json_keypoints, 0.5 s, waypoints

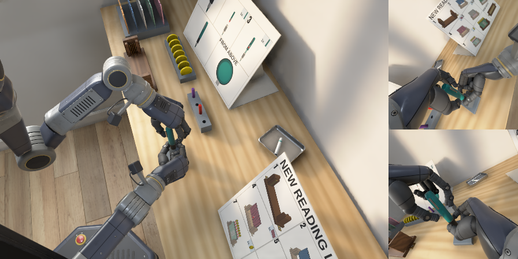R 402 273 849, -7 94 -34, 100 8 0, 0, tips 16 36 124, 16 58 125, 6 45 62, -10 43 56, -22 42 51. L 406 269 904, 1 0 -100, -93 37 -1, 29, tips 15 -25 124, 24 -69 125, 6 -69 125, -10 -40 65, -21 -39 59. Base. Camera 484 -205 1666, -1 54 -84, 100 -7 -6
{"right": {"points": [410.7, 160.5, 890.0, 392.0, 272.1, 848.8, 412.3, 273.6, 848.8], "thumb": [15.9, 36.1, 123.6], "index": [16.3, 57.8, 125.1], "middle": [6.4, 45.0, 62.0], "ring": [-9.7, 43.0, 56.1], "little": [-21.6, 41.6, 51.2]}, "left": {"points": [405.2, 269.6, 1024.2, 383.4, 278.1, 904.0, 428.7, 260.0, 904.4], "thumb": [15.3, -25.0, 124.0], "index": [23.7, -68.9, 125.1], "middle": [5.8, -68.6, 125.4], "ring": [-10.1, -40.4, 65.3], "little": [-21.1, -38.6, 58.5]}, "base": [0.0, 0.0, 0.000]}

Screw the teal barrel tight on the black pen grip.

{"right": {"points": [411.8, 156.4, 889.7, 393.7, 268.0, 848.5, 413.6, 269.5, 848.4], "thumb": [18.7, 63.5, 110.9], "index": [22.3, 26.9, 108.1], "middle": [6.3, 45.1, 62.0], "ring": [-10.2, 42.8, 55.4], "little": [-21.7, 42.1, 50.7]}, "left": {"points": [405.3, 269.0, 1023.3, 381.2, 261.5, 903.5, 428.4, 275.8, 903.2], "thumb": [15.2, -25.0, 123.9], "index": [23.7, -68.7, 125.2], "middle": [5.8, -68.8, 125.5], "ring": [-10.1, -40.4, 65.6], "little": [-21.1, -38.5, 59.3]}, "base": [-0.1, 0.0, 0.000]}
